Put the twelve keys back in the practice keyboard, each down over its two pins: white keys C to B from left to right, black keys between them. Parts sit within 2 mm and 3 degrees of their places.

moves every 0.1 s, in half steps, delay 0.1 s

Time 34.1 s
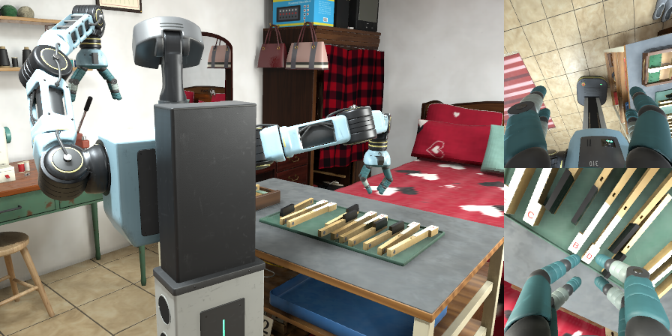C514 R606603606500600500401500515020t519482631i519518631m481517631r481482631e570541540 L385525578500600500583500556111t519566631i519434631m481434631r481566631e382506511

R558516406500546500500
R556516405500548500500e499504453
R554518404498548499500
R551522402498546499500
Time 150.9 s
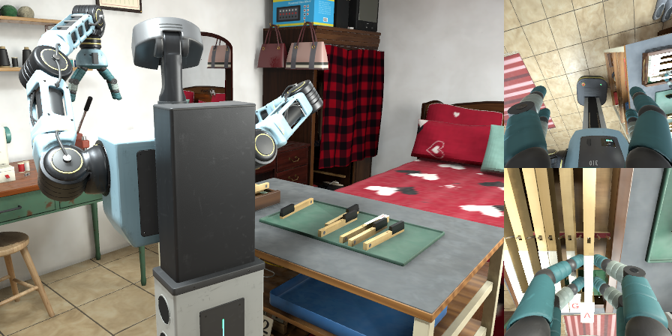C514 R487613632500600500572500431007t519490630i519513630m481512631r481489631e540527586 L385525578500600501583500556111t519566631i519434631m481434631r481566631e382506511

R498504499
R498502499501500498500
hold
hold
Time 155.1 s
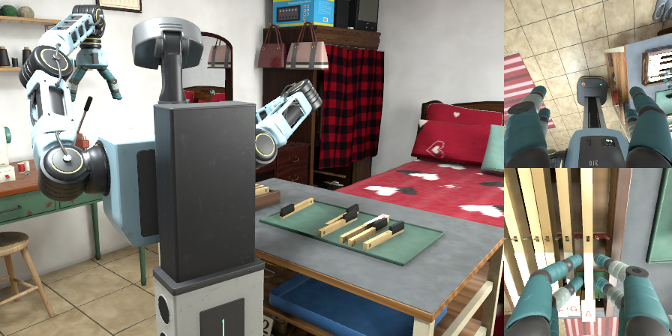C514 R487614632502600501572500430016t519484631i519517631m481518631r481484630e539527586 L385525578500600501583500556111t519566631i519434631m481434631r481566631e382506511

R498476499498500503500t500500499r500499501
R499480497t500501500r500501500
R499484497t500501500i500501500
R499488497m500501500
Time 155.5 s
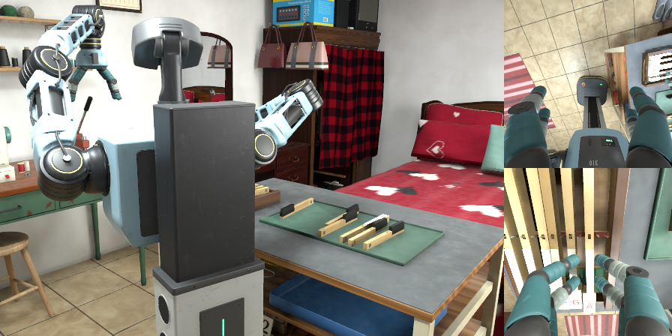C514 R487610632500600500572500430019t519482631i519517631m481518631r481481631e540526585 L385525578500600500583500556111t519566631i519434631m481434631r481566631e382506511

Ri500501500
Ri500501500
hold
hold
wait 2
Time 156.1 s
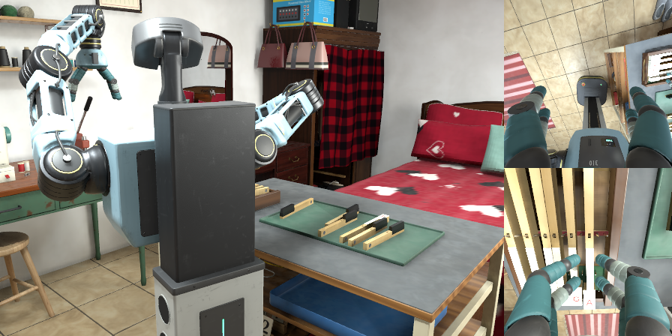C514 R487609632500600500572500430020t519482631i519518631m481518631r481481631e541526585 L385525578500600501583500556111t519566631i519434631m481434631r481566631e382506511

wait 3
R499500497
R499502497
R502504497502500501500
R502508497
R502508497502500504500
R502510497502500504500
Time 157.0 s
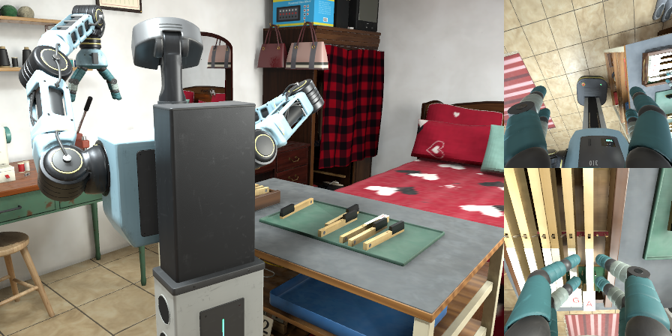C514 R487610632500600501572500430020t519482631i519518631m481518631r481481631e541526585 L385525578500600500583500556111t519566631i519434631m481434631r481566631e382506511

R499508497
R499508497503500502500
R499506497
hold
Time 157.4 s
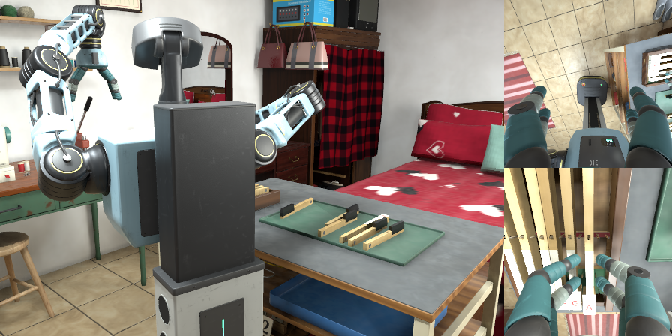C514 R487612632498600501572502430020t519482631i519518631m481518631r481481631e542527585 L385525578500600501583500556111t519566631i519434631m481434631r481566631e382506511

R499500497
hold
R498498499
R497498498
R496498499
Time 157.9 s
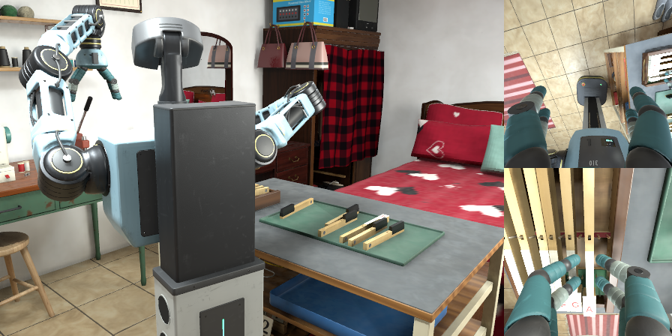C514 R487612632498600502572503430020t519482631i519518631m481518631r481481631e542528585 L385525578500600501583500556111t519566631i519434631m481434631r481566631e382506511

hold
hold
R498496499
hold
R498496499
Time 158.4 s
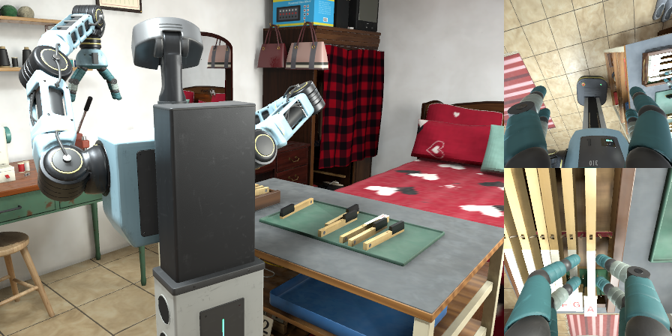C514 R486612632498600502572503430020t519482631i519518631m481519631r481481631e541527585 L385525578500600501583500556111t519566631i519434631m481434631r481566631e382506511

R498498499
hold
hold
hold
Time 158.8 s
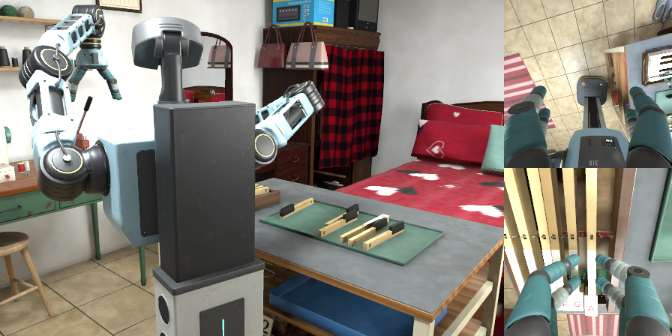C514 R486612633498600502572503430020t519482631i519518631m481519631r481481631e541527585 L385525578500600501583500556111t519566631i519434631m481434631r481566631e382506511

hold
hold
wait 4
R504488501500502500500
R511478502500504500500
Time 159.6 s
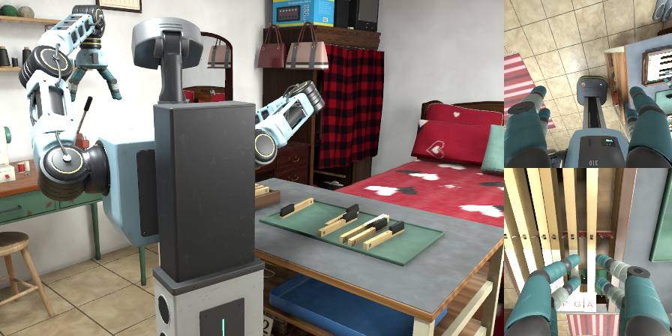C514 R486612633498600502572503430020t519482631i519518631m481519631r481481631e541527585 L385525578500600501583500556111t519566631i519434631m481434631r481566631e382506511

R518464505500508500500
R525458505500512500500
R538460509500522500500
R550468512500530500500
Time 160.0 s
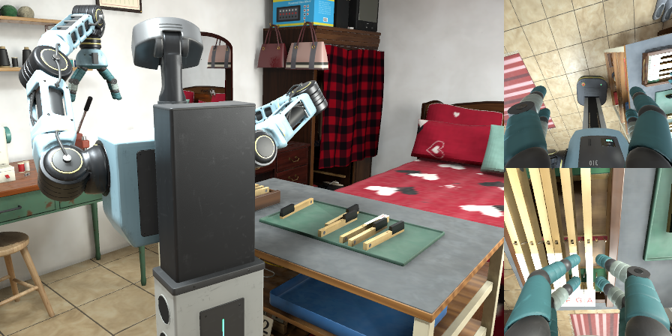C514 R490606634497600502567504426020t519482631i519518631m481519631r481481631e544527582 L385525578500600500583500556111t519566631i519434631m481434631r481566631e382506511

R561478513498538499500
R569484513499544497500m500499500r500501500
R568488511499546497500t500504499i500494498m500494498r500506498
R568490508499548497500t500503500i500497500m500497500r500503500
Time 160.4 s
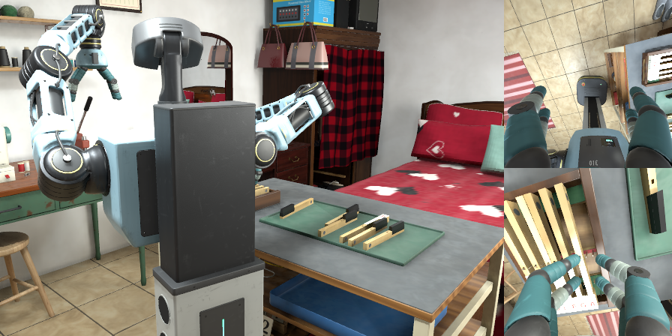C514 R500603637498600502548503412018t519483631i519517631m481517631r481483631e549527578 L385525578500600500583500556111t519566631i519434631m481434631r481566631e382506511

R567490505501548498500t500504499i500494498m500493498r500507498
R568492503501548498500t500499501i500502501m500501501r500499501
R567492502500548500500t500499501i500501501m500501501r500499501
R567494502498548499500
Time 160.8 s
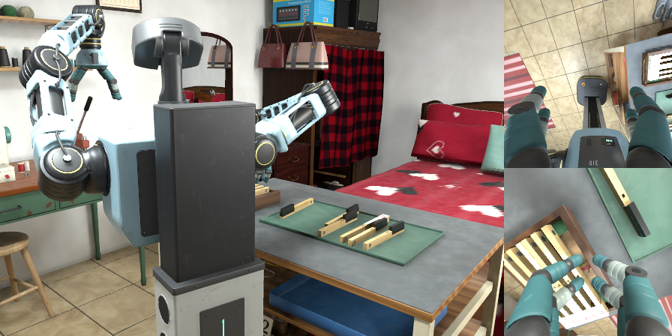C514 R510602638499600503526503403013t519485631i519515630m481514630r481486630e551526575 L385525578500600500583500556111t519566631i519434631m481434631r481566631e382506511

R566494499498548499500
R564496495499548497500
R562496492499548497500
R561496489499548497500
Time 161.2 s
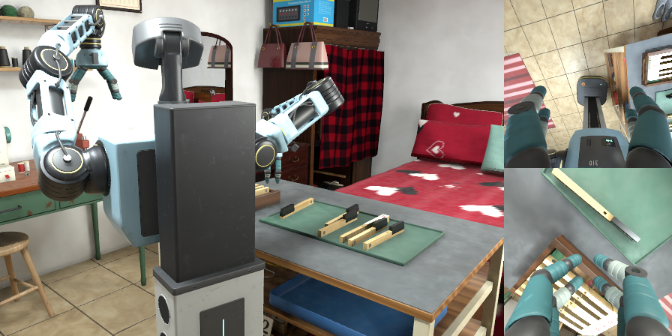C514 R521602638499600503499503400015t519484632i519516631m481515631r481484631e553524571 L385525578500600500583500556111t519566631i519434631m481434631r481566631e382506511

R562496484500548500500
R563496483500548500500
R564496481500548500500
R565498479498548499500
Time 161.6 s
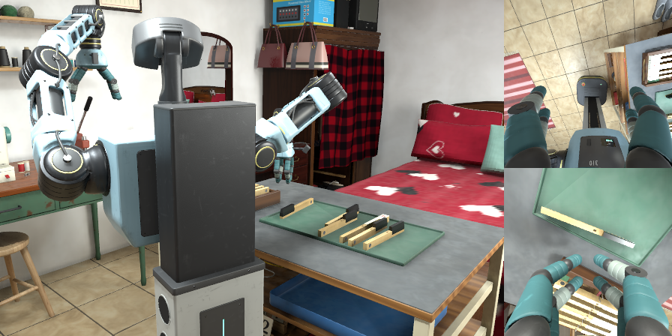C514 R531601637500600503471503404015t519484632i519516631m481515631r481484631e553521567 L385525578500600500583500556111t519566631i519434631m481434631r481566631e382506511

R566498478498548499500
R565498479500546500500
R567498481500546500500
R564496481500548500500
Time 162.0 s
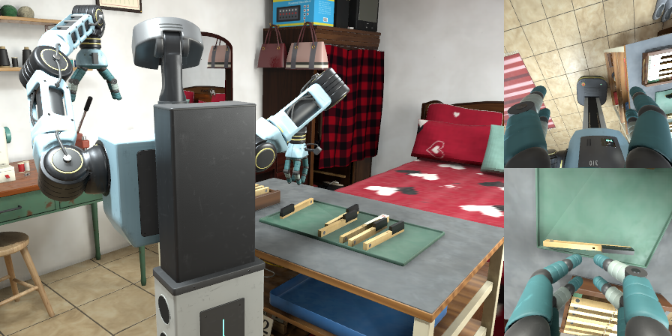C514 R542601633500600502447502415015t519484632i519516631m481515631r481484631e554518562 L385525578500600500583500556111t519566631i519434631m481434631r481566631e382506511

R565498479498548499500
R563500475498548499500
R563500473498548499500
R562496470500548500500
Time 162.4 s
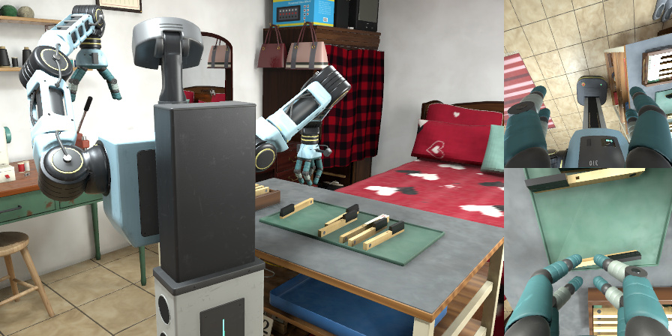C514 R553601630501600501426501433015t519484632i519516631m481515631r481484631e554517559 L385525578500600500583500556111t519566631i519434631m481434631r481566631e382506511

R562496467500548500500
R563496465501546498500
R564500464500546500500
R565500462500548500500
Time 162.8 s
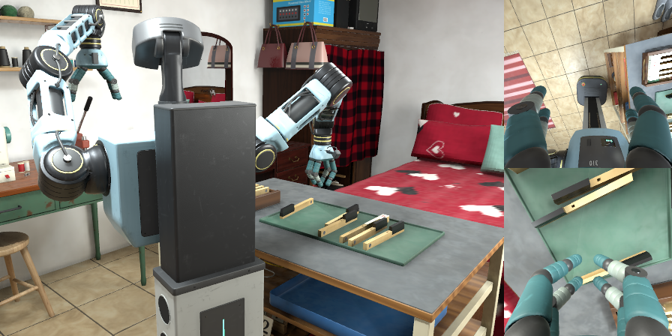C514 R563601625501600501410501456015t519484632i519516631m481515631r481484631e554515556 L385525578500600500583500556111t519566631i519434631m481434631r481566631e382506511

R562504460500548500500
R558506458498548499500
R555508455498548499500
R555508453498548499500
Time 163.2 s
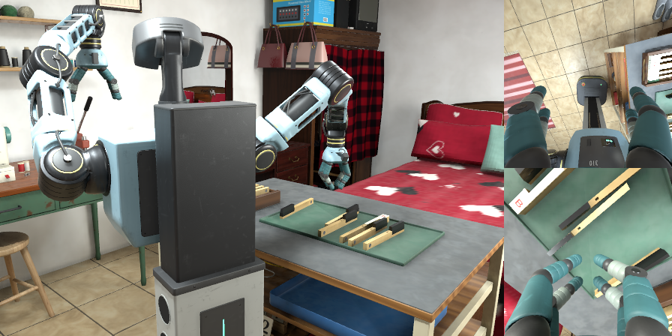C514 R574602619501600501402501482015t519484632i519516631m481515631r481484631e554513553 L385525578500600500583500556111t519566631i519434631m481434631r481566631e382506511

R552510449500548500500
R551508448500546500500
R551510443500546500500
R553510441500548500500
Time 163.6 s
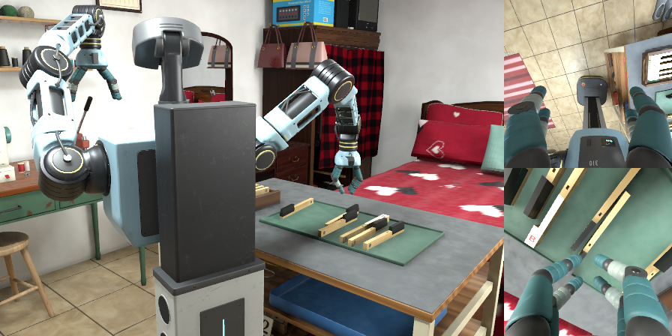C514 R583604610500600501401500512015t519484632i519516631m481515631r481484631e554512549 L385525578500600500583500556111t519566631i519434631m481434631r481566631e382506511

R554512440500548500500
R552516439500548500500
R551518436500548500500
R553520434500546500500e510508482
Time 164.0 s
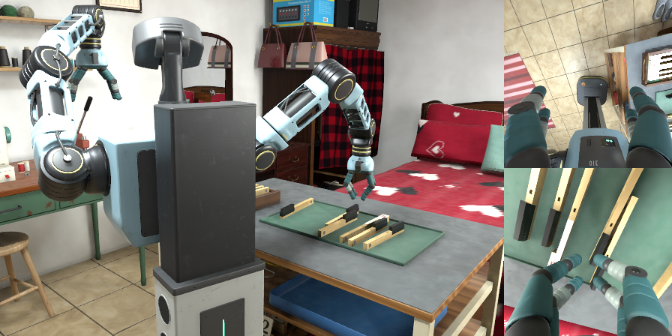C514 R592607601500600501408500539015t519484632i519516631m481515631r481484631e555512547 L385525578500600500583500556111t519566631i519434631m481434631r481566631e382506511

R548524434500544500500
R544528436498540499500
R535534442498534499500
R528534449500528500500
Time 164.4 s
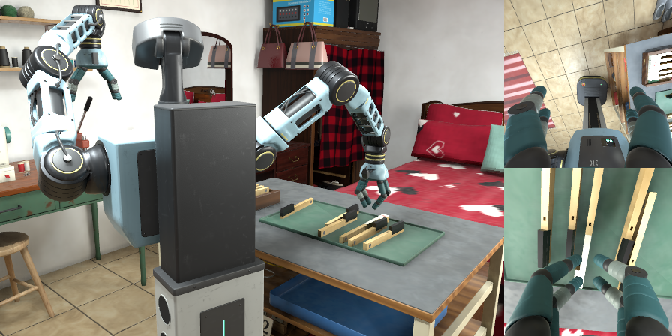C514 R599611592500600501418500557015t519484632i519516631m481515631r481484631e556513544 L385525578500600501583500556111t519566631i519434631m481434631r481566631e382506511

R524530458500522500500
R517522468500516500500
R512512479
hold
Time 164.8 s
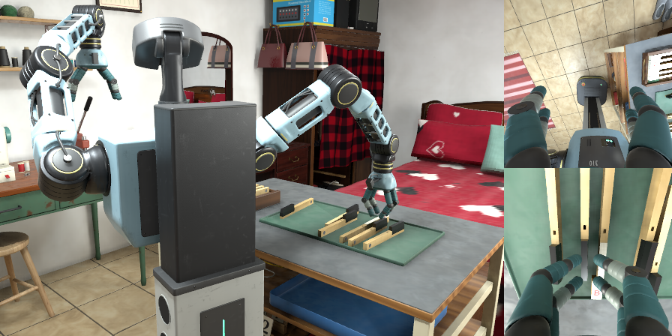C514 R603616585500600501426500567015t519484632i519516631m481515631r481484631e558515543 L385525578500600500583500556111t519566631i519434631m481434631r481566631e382506511

hold
hold
hold
R499500497
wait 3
R499500497500502500500
R501502496
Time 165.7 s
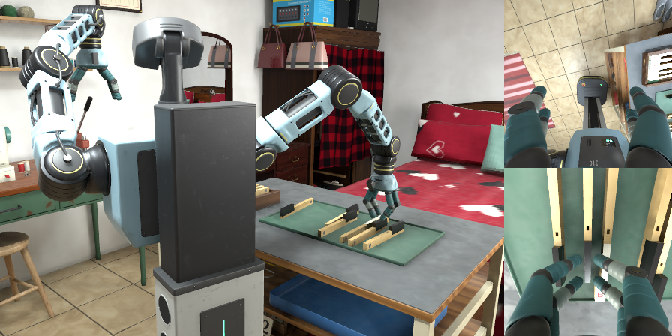C514 R603616585500600500426500568015t519484632i519516631m481515631r481484631e558516543 L385525578500600501583500556111t519566631i519434631m481434631r481566631e382506511

R501506496
R501512496500502500500
R499516497
R499518497
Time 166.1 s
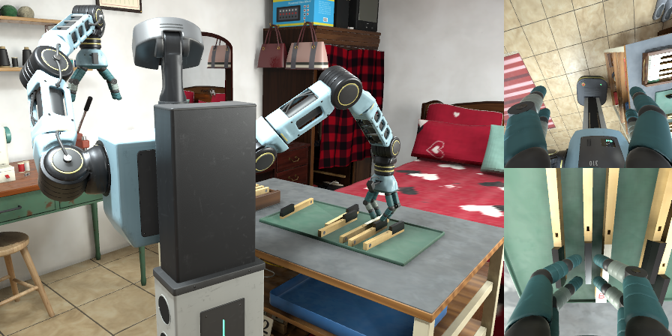C514 R604618584500600500427500568015t519484632i519516631m481515631r481484631e558516544 L385525578500600501583500556111t519566631i519434631m481434631r481566631e382506511

R499520497
R499518497
R499514497
R499510497
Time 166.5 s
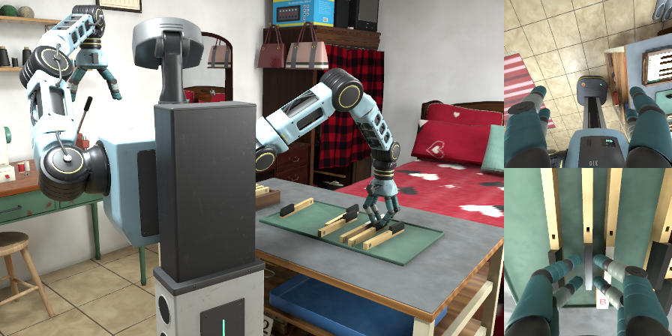C514 R604621584500600500427500569015t519484632i519516631m481515631r481484631e559518545 L385525578500600501583500556111t519566631i519434631m481434631r481566631e382506511

hold
hold
hold
Rt500506500i500495500m500495500r500505500
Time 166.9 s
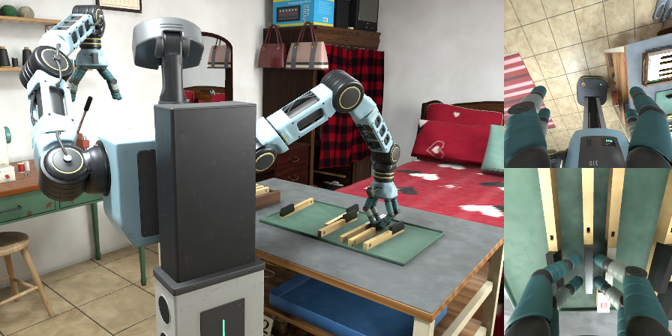C514 R604622584500600500427500569015t519484632i519516631m481515631r481484631e560518545 L385525578500600501583500556111t519566631i519434631m481434631r481566631e382506511

hold
Rt500506500i500495500m500495500r500505500
Rt500501500i500499500m500499500r500506500
Rt500506497i500493497m500492497r500507497
R499500497t500511495i500485493m500485493r500514493
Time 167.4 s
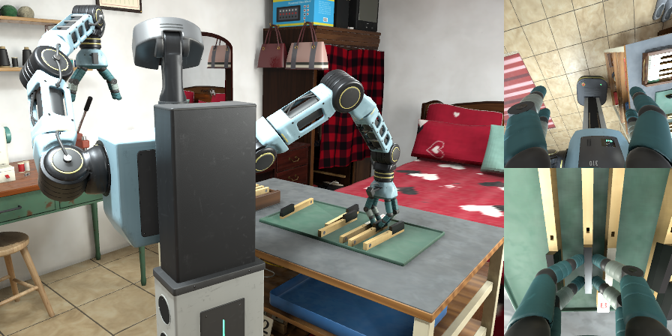C514 R604622584500600500427500569008t519488632i519513632m481513632r481488632e560518545 L385525578500600501583500556111t519566631i519434631m481434631r481566631e382506511

Rt500514493i500479490m500479489r500519490
Ri500480490
hold
hold
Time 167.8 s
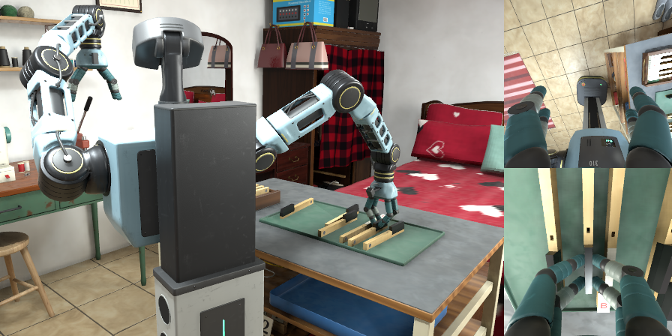C514 R604622584500600500427500569005t519490631i519512631m481511631r481490631e560518545 L385525578500600500583500556111t519566631i519434631m481434631r481566631e382506511

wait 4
R499496497
R499494497
R499490497
R499488497
R498486499
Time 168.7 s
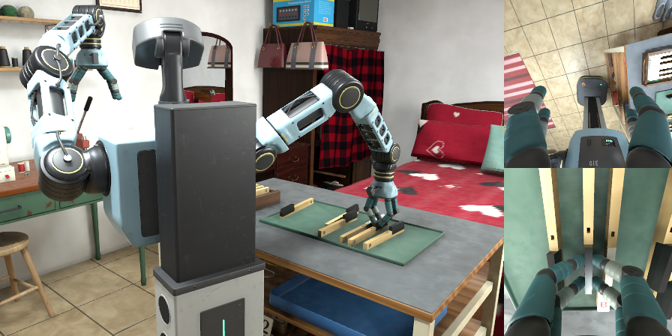C514 R604621584500600500427500569005t519490631i519511631m481511631r481490631e559518545 L385525578500600500583500556111t519566631i519434631m481434631r481566631e382506511

R498486499
R499486497
R499488497
hold
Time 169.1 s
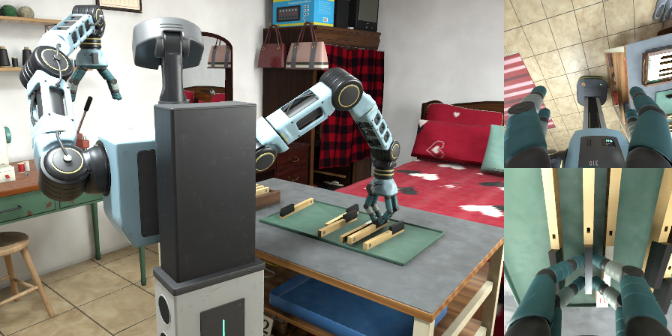C514 R604620584500600500427500569005t519490631i519511631m481511631r481490631e559517544 L385525578500600500583500556111t519566631i519434631m481434631r481566631e382506511

hold
hold
hold
hold
hold
hold
hold
Rt500512495
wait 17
R499488497
R498476499
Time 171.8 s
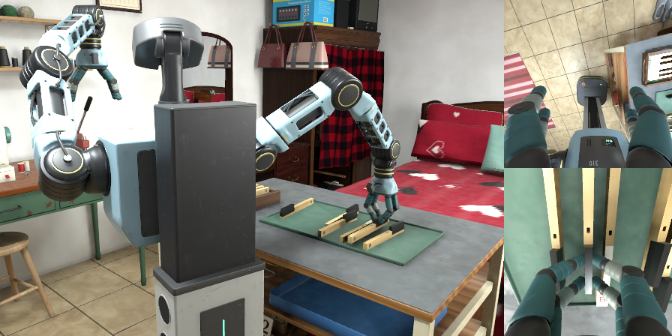C514 R604619584500600500427500569005t519490631i519511631m481511631r481490631e558517544 L385525578500600500583500556111t519566631i519434631m481434631r481566631e382506511

R495462507500496500500e494488488
R492452519500492500500
R485450536500482500500
R479452551500474500500
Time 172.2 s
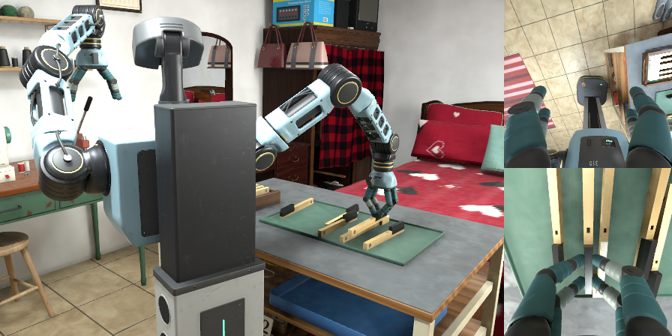C514 R603613586501600500426500567005t519490631i519511631m481511631r481490631e557515543 L385525578500600501583500556111t519566631i519434631m481434631r481566631e382506511

R472460566502464501500
R464464573502458501500
R462472576502454501500
R461476578500454500500
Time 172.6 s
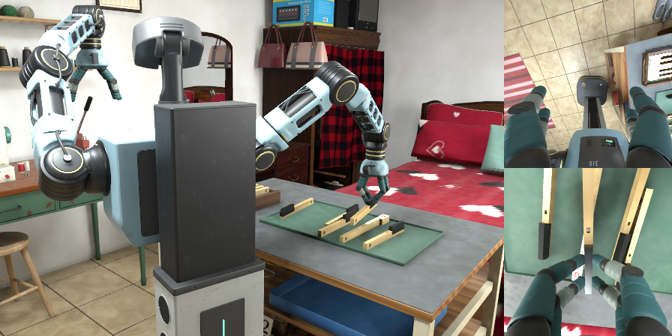C514 R598607597500600500414500551005t519490631i519511631m481511631r481490631e556513545 L385525578500600500583500556111t519566631i519434631m481434631r481566631e382506511

R461478575500454500500
R460478572500454500500
R457478570502452501500
R455480566502452501500
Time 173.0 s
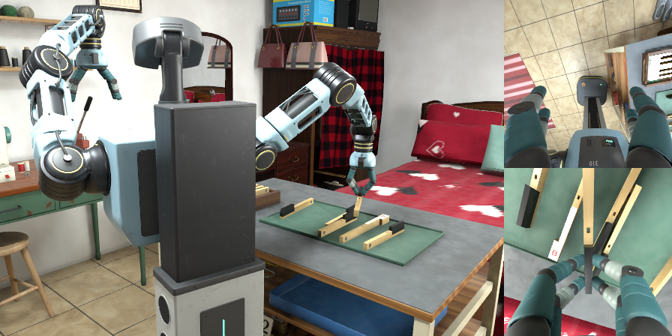C514 R592603610501600500404500526005t519490631i519511631m481511631r481490631e556514550 L385525578500600501583500556111t519566631i519434631m481434631r481566631e382506511

R451482564502452501500
R449484560502454501500
R444486556502454501500
R440486551502454501500
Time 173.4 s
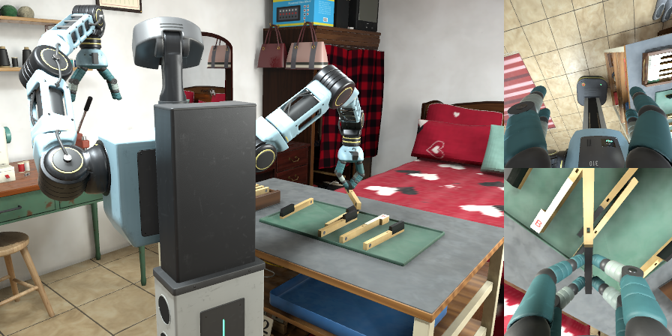C514 R584601621500600500400500499005t519490631i519511631m481511631r481490631e556516555 L385525578500600501583500556111t519566631i519434631m481434631r481566631e382506511

R437488549502452501500
R435490545501452498500e501514520
R433494541500452500500
R432494538500454500500
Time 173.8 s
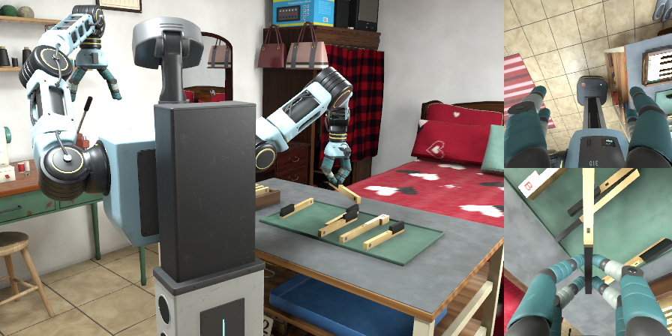C514 R574599629500600500404500472005t519490631i519511631m481511631r481490631e555517559 L385525578500600501583500556111t519566631i519434631m481434631r481566631e382506511

R432494536502454501500
R431494533502454501500
R430496532502452501500
R427498532500452500500
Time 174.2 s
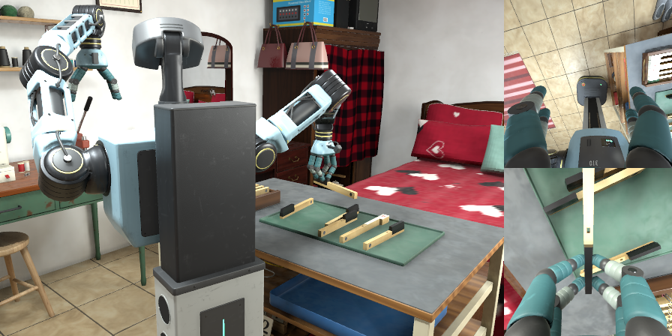C514 R563599635500600501415500448005t519490631i519511631m481511631r481490631e555519562 L385525578500600501583500556111t519566631i519434631m481434631r481566631e382506511

R424500533500452500500
R420500532502454501500
R417498533502454501500
R416496530502454501500t500511495i500480489m500481491r500518490
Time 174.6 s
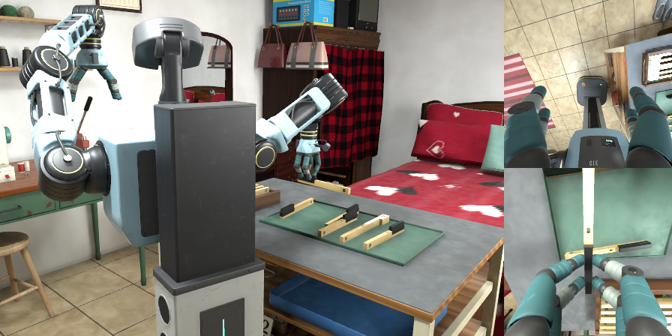C514 R550599641500600500432500427005t519490631i519511631m481511631r481490631e554522567 L385525578500600501583500556111t519566631i519434631m481434631r481566631e382506511

R416498530502454501500
R417500533502452501500
R417500533500452500500
R418498534500452500500
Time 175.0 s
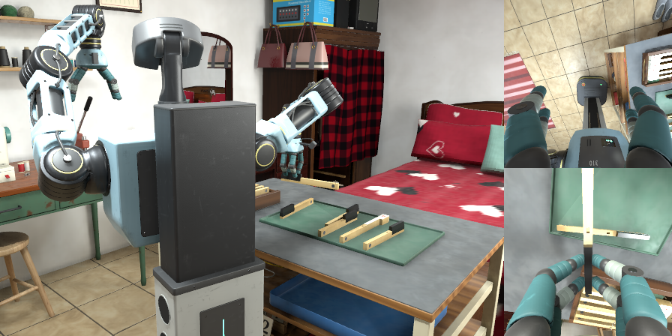C514 R536599647499600500454500411005t519490631i519511631m481511631r481490631e552525573 L385525578500600501583500556111t519566631i519434631m481434631r481566631e382506511

R418498531500454500500
R417498528501454503500
R420498525501454503500
R423498524501454503500
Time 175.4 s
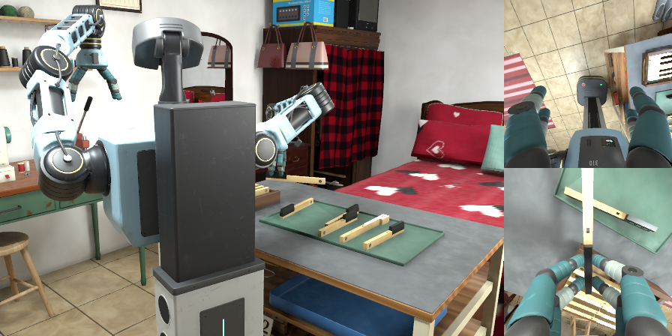C514 R521599653499600499482499402005t519490631i519511631m481511631r481490631e546529582 L385525578500600501583500556111t519566631i519434631m481434631r481566631e382506511

R423496520502452501500
R421496516502452501500
R417498508502452501500
R416498503502454501500
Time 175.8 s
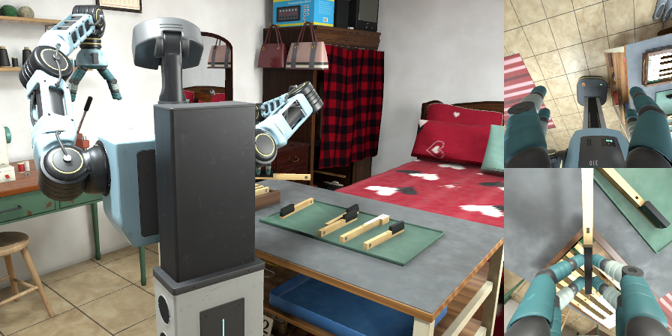C514 R510599656499600499506499400005t519490631i519511630m481511631r481490631e540528586 L385525578500600501583500556111t519566631i519434631m481434631r481566631e382506511

R415498497502454501500
R415496493502454501500
R411498488502452501500
R409500484502452501500
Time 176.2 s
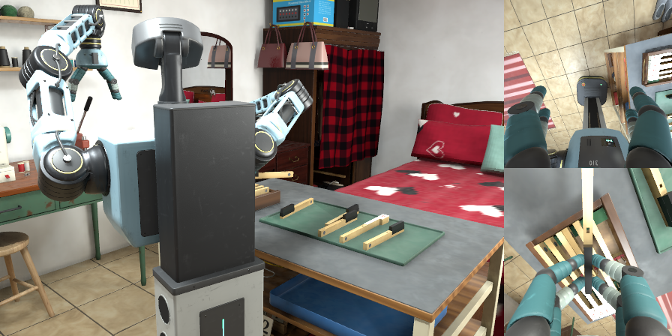C514 R494599656499600499535500407005t519490631i519511630m481511631r481490631e531526591 L385525578500600501583500556111t519566631i519434631m481434631r481566631e382506511

R407500480502452501500
R405502476500454500500
R405506476499458502500
R408510475499462502500
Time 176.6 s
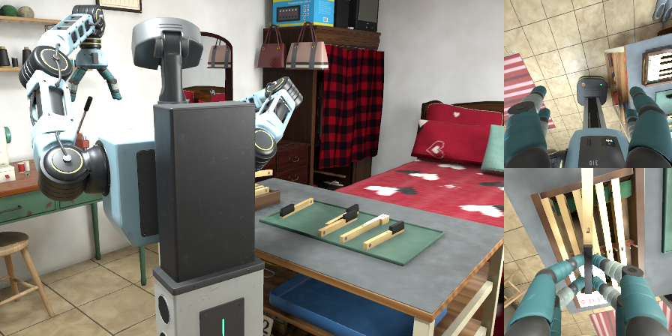C514 R479600653500600499559499419005t519490631i519511630m481511631r481490630e523525594 L385525578500600501583500556111t519566631i519434631m481434631r481566631e382506511

R424516479501470503500
R441520484502478501500
R460524487502486501500
R474522489
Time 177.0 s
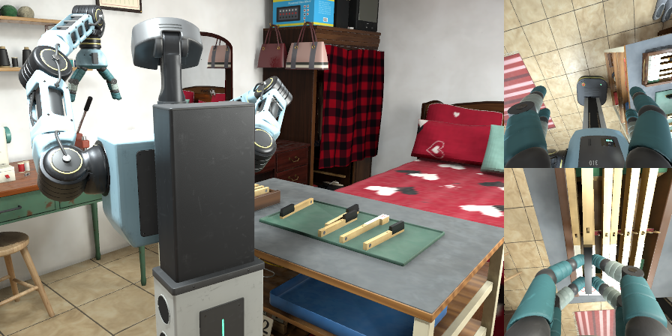C514 R468603651500600499570500429005t519490631i519511630m481511631r481490630e517525596 L385525578500600501583500556111t519566631i519434631m481434631r481566631e382506511

R486516493
hold
hold
hold
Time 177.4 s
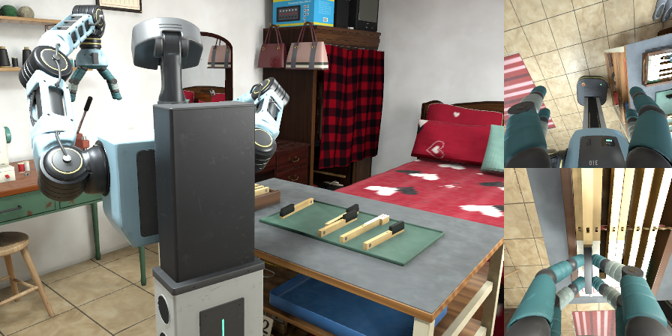C514 R466606650499600499571500430005t519490631i519511630m481511631r481490630e515526596 L385525578500600500583500556111t519566631i519434631m481434631r481566631e382506511

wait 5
R498498496
hold
R497500493501500498500
hold
R499502494
